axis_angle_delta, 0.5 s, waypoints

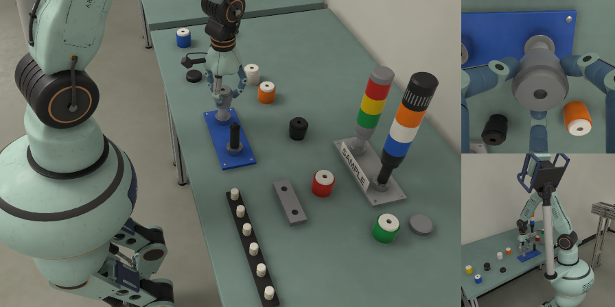R 331 156 103, 0 0 -100, 50 87 0, 42, tips 0 -27 145, 26 16 146, -25 15 145. Base. Camera 134 -693 804, 17 66 -73, 97 -24 1

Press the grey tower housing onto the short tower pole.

position: 0.3 0.0 1.2; rotation: -0.92 -0.39 0.04 0.1; gripper: 5.5; thumb: 0.0 -0.9 0.1; index: 0.7 0.4 0.0; middle: -0.8 0.4 0.1
base: 0.0 0.0 0.0
